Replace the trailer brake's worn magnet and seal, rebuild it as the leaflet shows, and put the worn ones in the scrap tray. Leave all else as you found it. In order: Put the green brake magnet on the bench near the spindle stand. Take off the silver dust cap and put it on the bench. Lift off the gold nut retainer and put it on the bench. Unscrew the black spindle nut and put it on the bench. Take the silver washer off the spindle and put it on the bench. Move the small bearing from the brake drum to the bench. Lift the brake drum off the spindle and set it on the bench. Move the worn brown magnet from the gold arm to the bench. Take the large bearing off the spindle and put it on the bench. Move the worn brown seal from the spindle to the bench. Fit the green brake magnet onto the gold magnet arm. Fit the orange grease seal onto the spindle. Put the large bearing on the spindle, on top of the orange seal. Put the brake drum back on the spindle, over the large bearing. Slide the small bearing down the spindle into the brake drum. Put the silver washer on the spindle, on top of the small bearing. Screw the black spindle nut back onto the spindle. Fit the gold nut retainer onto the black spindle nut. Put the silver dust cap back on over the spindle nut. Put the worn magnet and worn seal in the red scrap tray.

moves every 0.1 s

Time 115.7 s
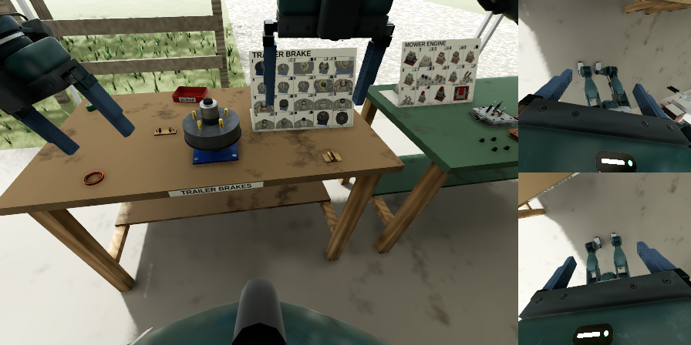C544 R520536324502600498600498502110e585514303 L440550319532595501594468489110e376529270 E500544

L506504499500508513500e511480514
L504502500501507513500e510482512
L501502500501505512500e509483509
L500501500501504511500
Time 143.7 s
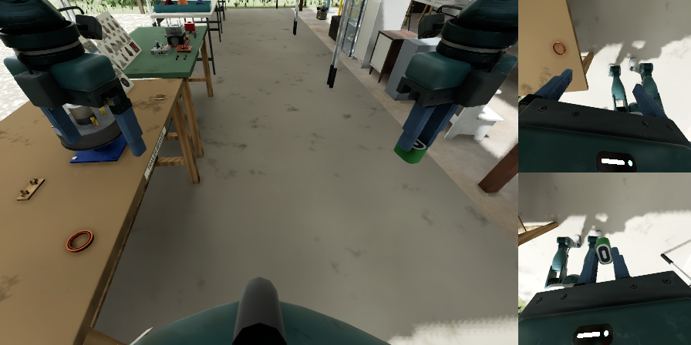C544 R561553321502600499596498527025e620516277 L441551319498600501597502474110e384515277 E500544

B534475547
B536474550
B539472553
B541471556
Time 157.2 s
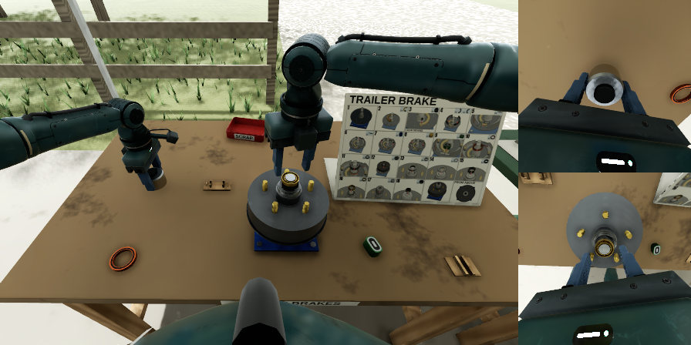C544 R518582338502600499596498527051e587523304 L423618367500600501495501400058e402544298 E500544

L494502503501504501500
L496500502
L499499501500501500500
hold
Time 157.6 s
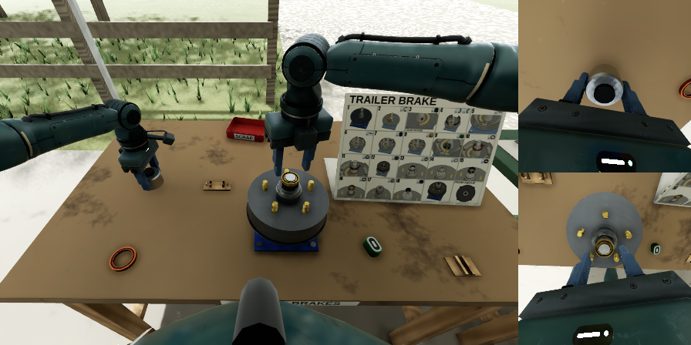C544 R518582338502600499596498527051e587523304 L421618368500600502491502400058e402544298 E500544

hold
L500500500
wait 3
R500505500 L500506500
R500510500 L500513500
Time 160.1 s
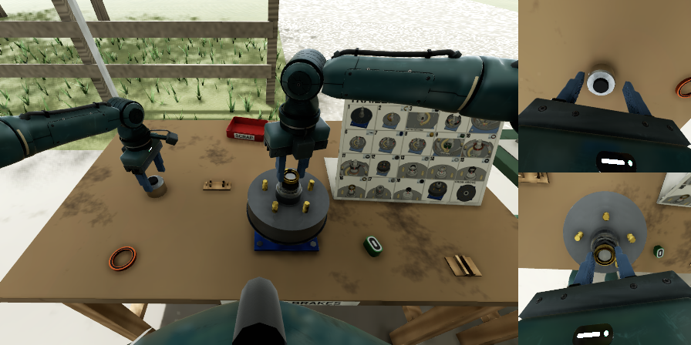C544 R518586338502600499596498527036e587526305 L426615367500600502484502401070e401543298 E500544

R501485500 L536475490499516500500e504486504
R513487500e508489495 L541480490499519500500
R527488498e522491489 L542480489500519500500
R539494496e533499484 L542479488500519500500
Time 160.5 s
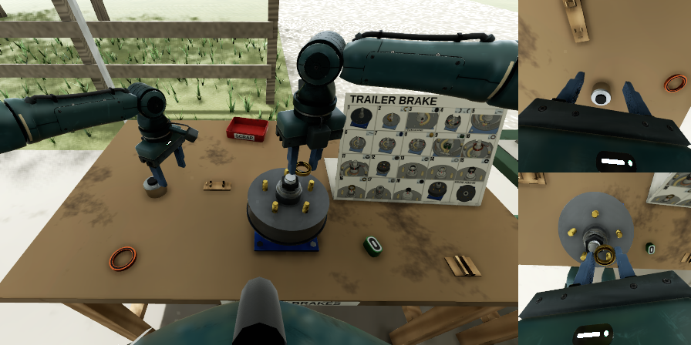C544 R526581337502600499596498527036e592522302 L444605362500600502458502409070e404537300 E500544

R547504495e536505481 L542479489500518500500
R550515497e537508478 L541481489499518499500
R548523497 L541482487499519499500
R544528497 L543482485500519500500
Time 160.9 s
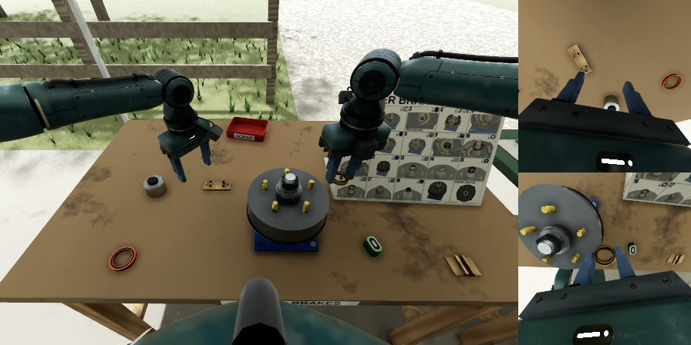C544 R547588336502600499596499527036e608526293 L462597357501600501434502425070e409533303 E500544

R540531496 L544481484500518500500
R536534497 L544480485500518500500
R534536498 L544479487500519500500
R532539498 L544478487500519500500e527488508
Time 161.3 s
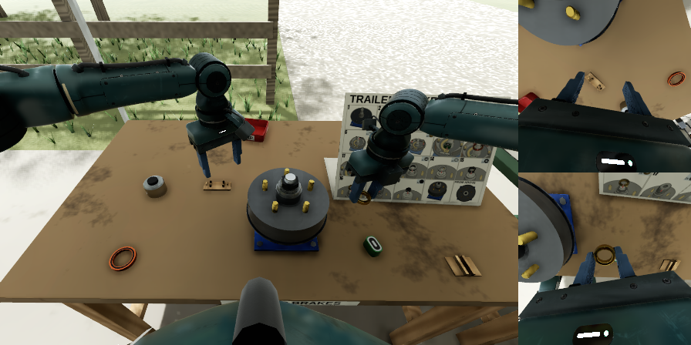C544 R562603334502600499596499527036e617533285 L482588351501600501416502446070e419530307 E500544

R531540498 L544479487500518500500e529487507
R529539497 L542481487500518500500e529490506
R525535497 L540484488499518499500e529493505
R518525498 L540489489499519499500
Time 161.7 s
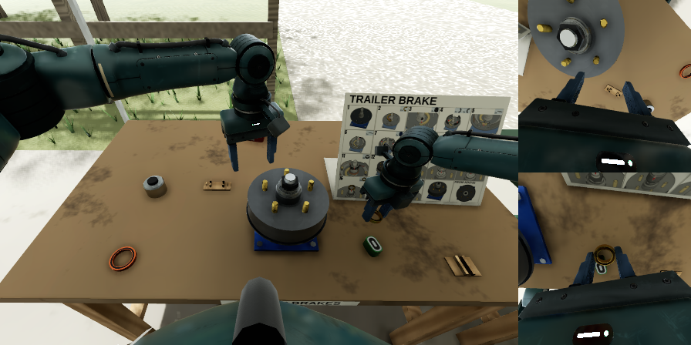C544 R574619333502600499596498527036e621539279 L501580346502600500404502471070e432525310 E500544

R512514500 L539492489500518500500
R506507500 L537496488500517500500
R503504500 L533498489500516500500
R501501500 L524500492500511500500
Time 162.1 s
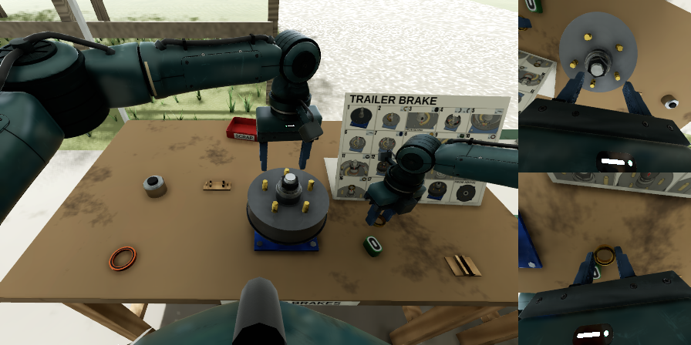C544 R576622333502600499596498527036e622541278 L517579341501600500400501496070e445525311 E500544

L515501495500506499500
L507501497500503499500
L503501499501502500500
hold
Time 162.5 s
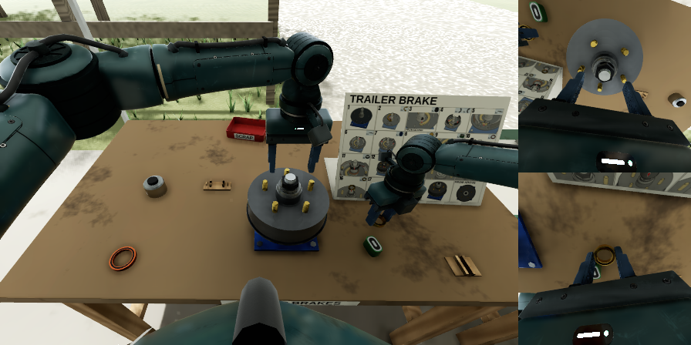C544 R576622333502600499596498527036e622541278 L520579340502600500400502501070e449526311 E500544

L500500500500500500500
hold
hold
hold
R500507500 L500507500500500500482
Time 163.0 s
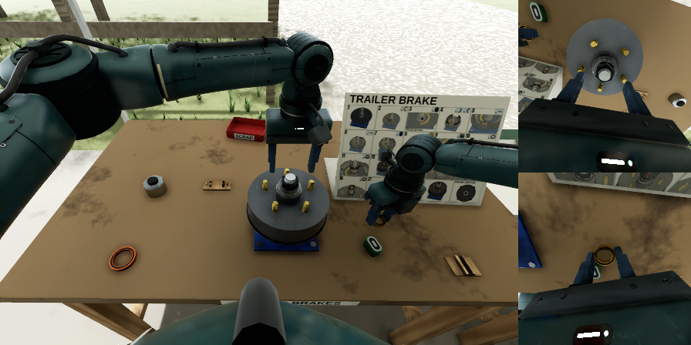C544 R576622333502600499596498527036e622541278 L520579340502600500400502500070e449526311 E500544

R501514500e497502504 L500513500e501504501
R501519501 L500518500e498505500
R501520501 L499519500
R501516500 L499516500
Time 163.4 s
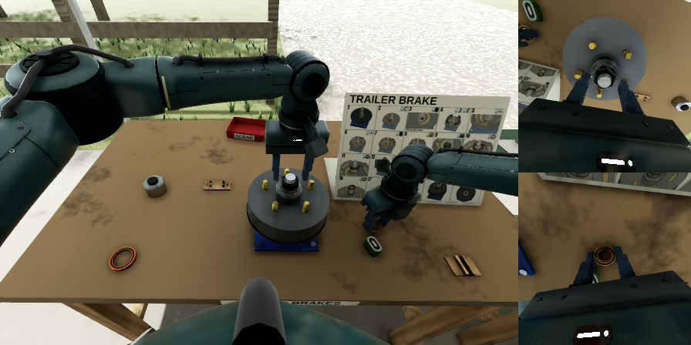C544 R577629333502600499596498527036e621543279 L520586340502600500400502501052e449528311 E500544

R500509500 L501510500
R500504500 L501505499
hold
R500500500
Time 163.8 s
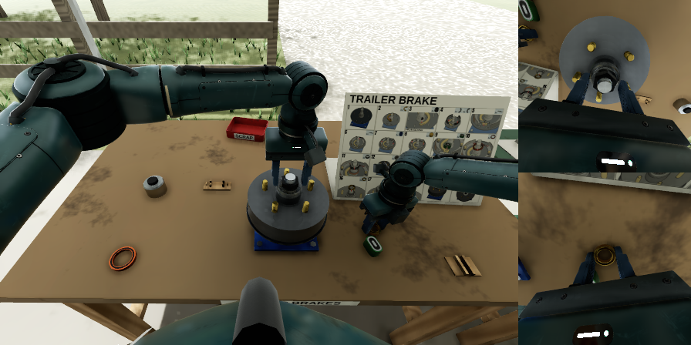C544 R577632333502600499596498527036e621544280 L520589339502600500400502501052e449530311 E500544

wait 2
R500500500500500500514 L500500500500499500473
R500500500500500500512
L500500500500499500500
R500499500 L500500500500497500500
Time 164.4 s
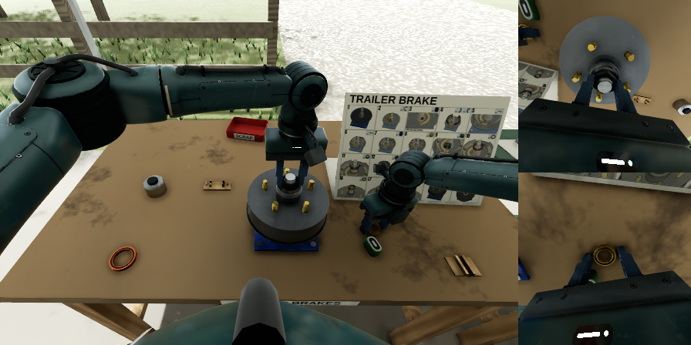C544 R577632333502600499596498527048e621544280 L520589339502600500400502499036e449530311 E500544

R499493501 L499500500500483500500
R499484500 L499501500500467500500
R500470496 L499501499500455500500e500496500
R502459492 L500501499500448500500
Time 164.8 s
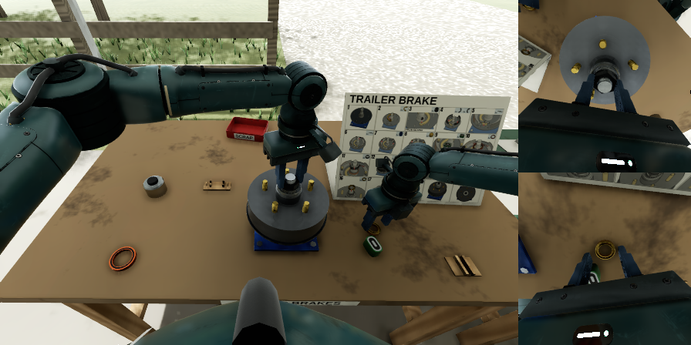C544 R576625333502600499596498527048e622541278 L519589340502600501409502459035e449530311 E500544

R503451490 L500500499500445500500
R503448488 L499500500500444500500e501497500
R503447486 L500500500500444500500
R502448486e508482485 L500500500500444500500e501494499
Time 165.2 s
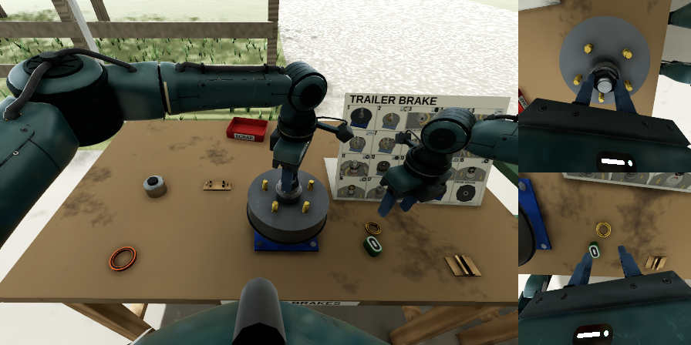C544 R578603328502600500596498527048e627535270 L517589339501600502469502405035e449528311 E500544

R500451487 L500500500500444500500
R500457488 L500500500500444500500
R500469491 L500500501500445500500e500495499
R500480494 L499500501499445500500
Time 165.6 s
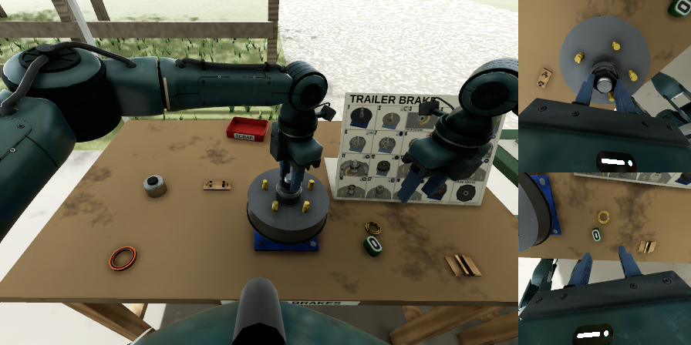C544 R578584323502600500596498527048e629529266 L517589337499600502549502413035e449526311 E500544

R500491497 L500500501500444500500e501494499
L500500501500444500500
L499500501500444500500e501494499
L499501501500444500500
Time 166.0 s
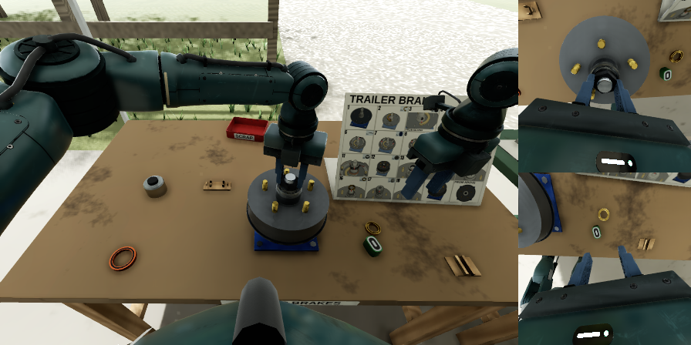C544 R578582322502600499596498527048e629529265 L518589335498600500598502478035e450524310 E500544

L499501501500444500500e502493499
L499501501500444500500
L499501501500444500500
L498501501500444500500e500492498
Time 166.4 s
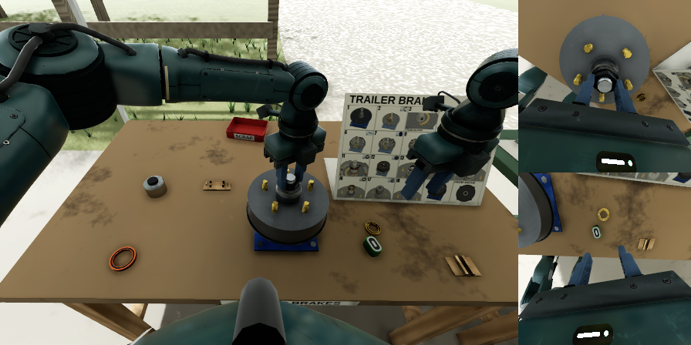C544 R578582322502600499596498527048e629529266 L520589335499600499582502557035e450522310 E500544

L498500501500444500500
L498500501500445500500
L498500501500450500500e502492498
L498500501500458500500
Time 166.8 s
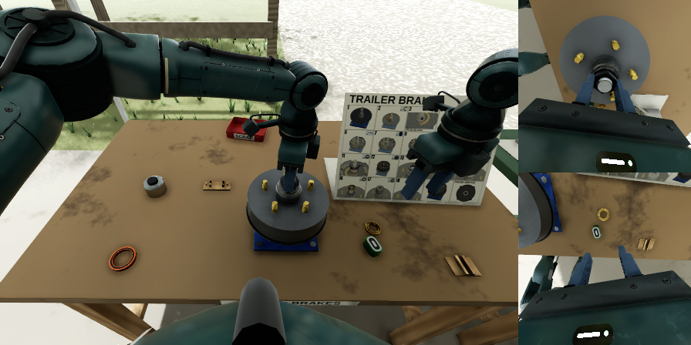C544 R578582322502600499596498527048e629529265 L521589336500600498516502599035e451518309 E500544

L498500501500475500500
hold
hold
hold
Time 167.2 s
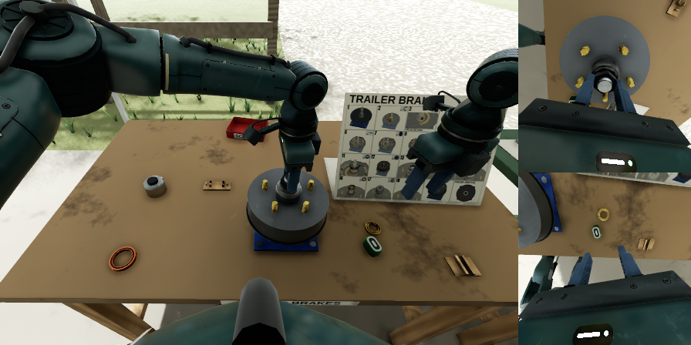C544 R578582322502600499596498527048e629529265 L522589336501600498494502600035e452517309 E500544

L498500501500501500515
L498500501500505500500
L499500500500519500500
L500500499500535500500
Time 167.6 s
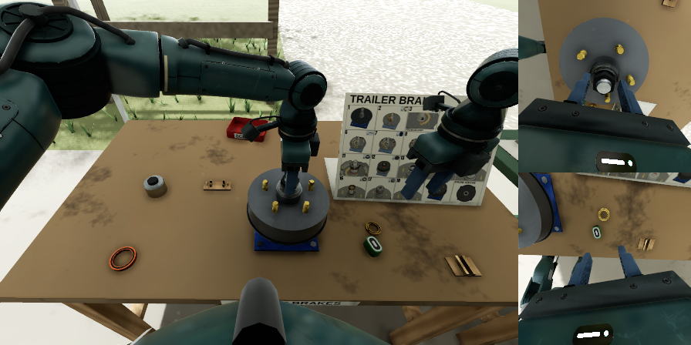C544 R578582322502600499596498527048e629529265 L521588336500600498513502599050e451518309 E500544

R500500500 L500500500500546500500e498506502
L500501500500552500500
L500500500500555500500
R500500500 L500500500500556500500e499505501
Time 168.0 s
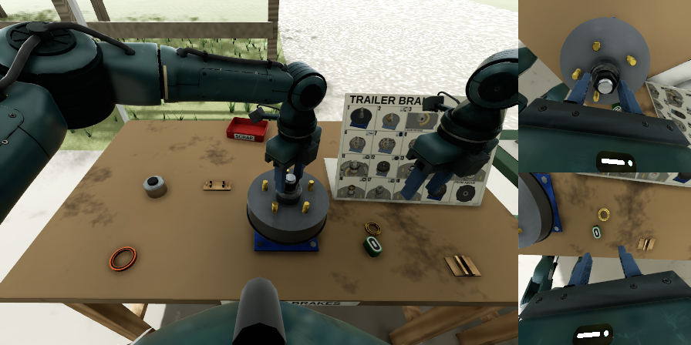C544 R578582322502600499596498527048e629529265 L520589335499600499579502561050e450521310 E500544

L500500500500556500500
L501500500500556500500
L500500500500555500500e499505501
L500500500500555500500
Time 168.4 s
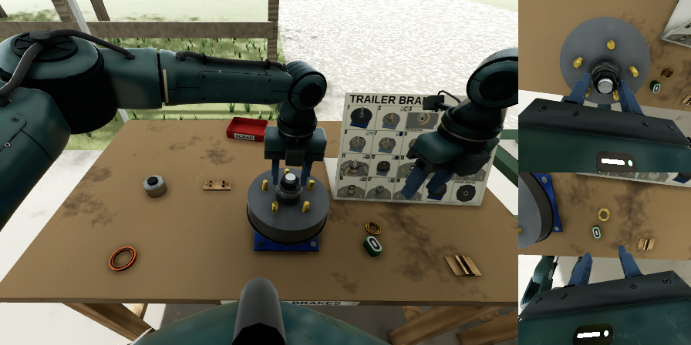C544 R578582322502600499596498527048e629529265 L518589335498600500599502483050e450523310 E500544

L500500500500556500500
L500500500500556500500e499506501
L500500500500556500500
L500500500500556500500e499502500
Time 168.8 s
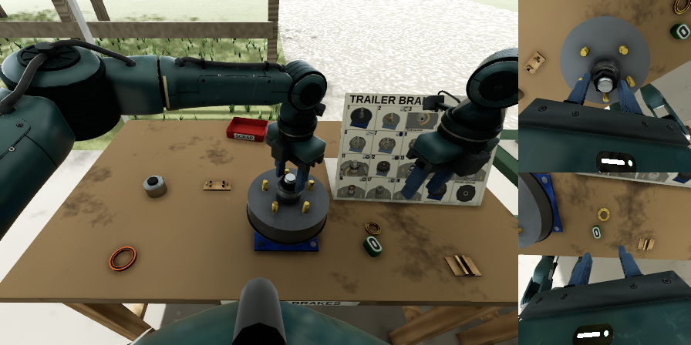C544 R578582322502600499596498527048e629529265 L517589337499600501553501415050e449526311 E500544

L500501500500555500500
L501500500500555500500
L500500499500556500500
L500500500501556500500e498502500
